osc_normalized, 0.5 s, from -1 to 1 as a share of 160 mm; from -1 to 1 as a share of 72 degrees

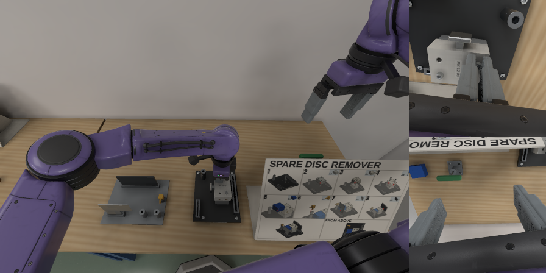R 353 -382 383, 0 0 -100, 10 99 0, 94. L 393 -140 97, 0 0 -100, 95 -33 0, 9. Base. Camera 126 -19 659, 63 -16 -76, -24 -97 0

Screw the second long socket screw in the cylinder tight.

[0.000, 0.000, 0.000, 0.000, 0.000, 0.000, -1.00, 0.002, 0.007, 0.000, -0.004, 0.003, -0.797, 0.85, 0.000, 0.000, 0.000]
